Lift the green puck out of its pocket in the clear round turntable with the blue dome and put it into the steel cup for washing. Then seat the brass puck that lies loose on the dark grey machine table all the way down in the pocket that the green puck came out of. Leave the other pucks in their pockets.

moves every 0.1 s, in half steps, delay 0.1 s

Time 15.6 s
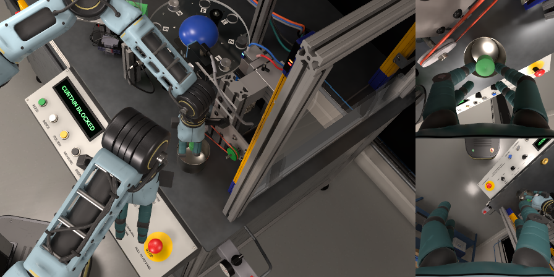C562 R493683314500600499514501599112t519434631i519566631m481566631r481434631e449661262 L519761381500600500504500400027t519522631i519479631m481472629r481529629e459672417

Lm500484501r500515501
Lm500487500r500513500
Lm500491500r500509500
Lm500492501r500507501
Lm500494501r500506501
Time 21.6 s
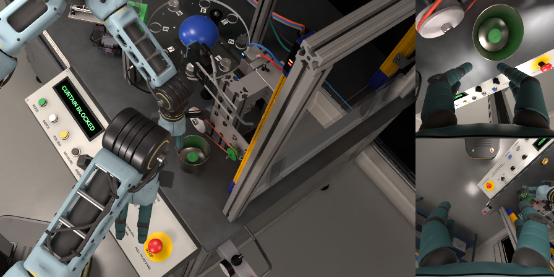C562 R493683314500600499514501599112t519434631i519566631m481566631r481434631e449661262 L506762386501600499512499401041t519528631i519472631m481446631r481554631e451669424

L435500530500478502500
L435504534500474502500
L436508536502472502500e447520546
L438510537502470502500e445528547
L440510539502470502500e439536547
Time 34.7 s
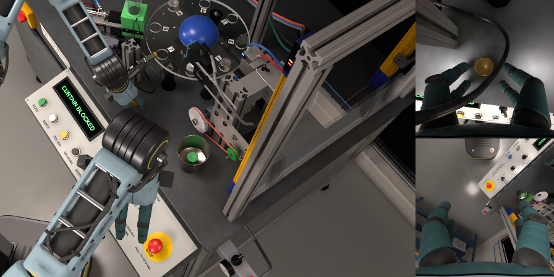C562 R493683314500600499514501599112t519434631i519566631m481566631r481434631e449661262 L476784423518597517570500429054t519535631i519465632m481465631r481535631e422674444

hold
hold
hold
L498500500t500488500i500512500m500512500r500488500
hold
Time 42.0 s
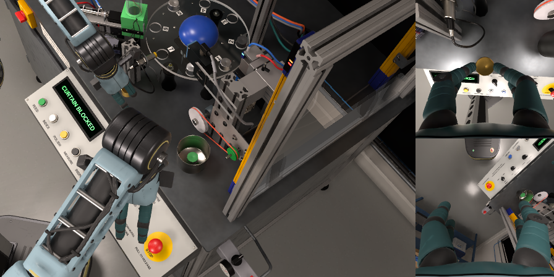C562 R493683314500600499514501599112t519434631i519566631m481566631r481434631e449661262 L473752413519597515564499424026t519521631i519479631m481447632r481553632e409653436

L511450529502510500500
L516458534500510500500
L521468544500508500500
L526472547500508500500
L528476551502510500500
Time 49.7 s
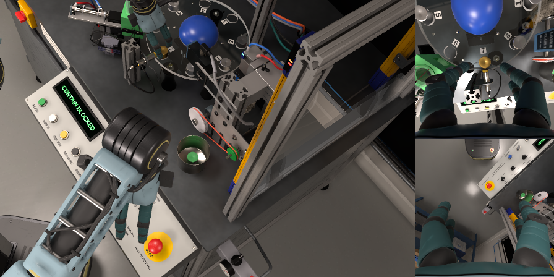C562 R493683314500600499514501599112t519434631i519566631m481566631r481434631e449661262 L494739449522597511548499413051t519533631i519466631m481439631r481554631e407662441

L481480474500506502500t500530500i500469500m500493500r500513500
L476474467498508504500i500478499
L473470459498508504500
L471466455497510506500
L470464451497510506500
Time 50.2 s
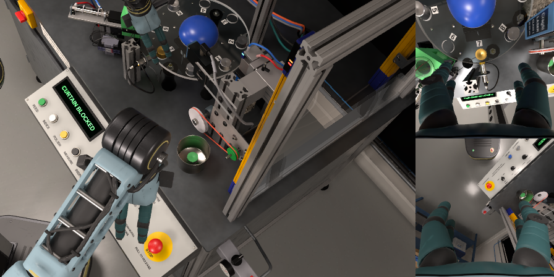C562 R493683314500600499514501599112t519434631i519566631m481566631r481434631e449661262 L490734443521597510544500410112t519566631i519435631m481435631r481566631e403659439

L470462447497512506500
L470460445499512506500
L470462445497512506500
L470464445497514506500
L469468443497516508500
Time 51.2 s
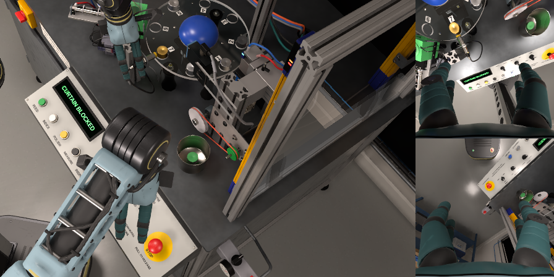C562 R493683314500600499514501599112t519434631i519566631m481566631r481434631e449661262 L479721420512599504522501402112t519566631i519434631m481434631r481566631e398655437

L475472438497528510500
L477474438497528510500
L477474442497528512500e522496499
L478476446497528510500
L480478452497524510500
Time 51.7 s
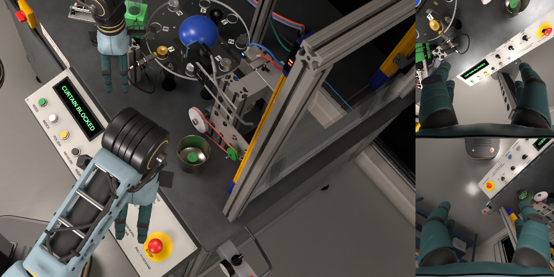C562 R493683314500600499514501599112t519434631i519566631m481566631r481434631e449661262 L473715406504600501498501400112t519566631i519434631m481434631r481566631e401655437

L483482460497518506500
L488486467498514504500
L492490479
hold
hold
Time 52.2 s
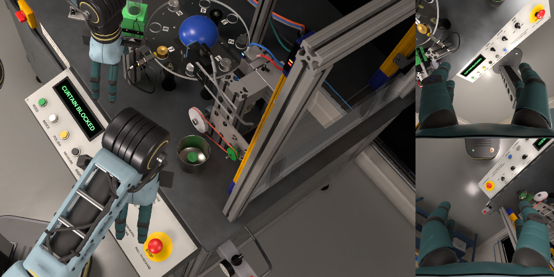C562 R493683314500600499514501599112t519434631i519566631m481566631r481434631e449661262 L471712399500600500487500401112t519566631i519434631m481434631r481566631e404654436

hold
hold
hold
hold
hold
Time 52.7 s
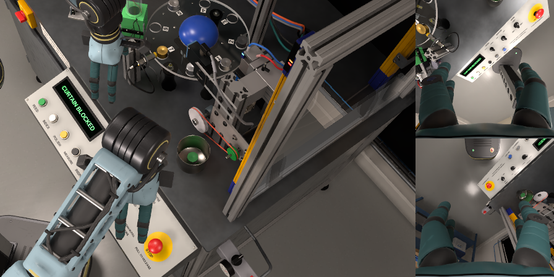C562 R493683314500600499514501599112t519434631i519566631m481566631r481434631e449661262 L471711398500600500486500401112t519566631i519434631m481434631r481566631e404654436

hold
hold
hold
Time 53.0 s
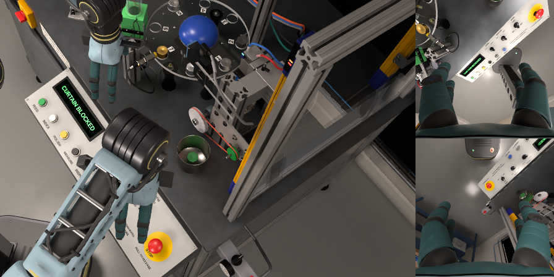C562 R493683314500600499514501599112t519434631i519566631m481566631r481434631e449661262 L471711398500600500486500401112t519566631i519434631m481434631r481566631e404654436

hold
hold
hold
hold
hold
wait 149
done
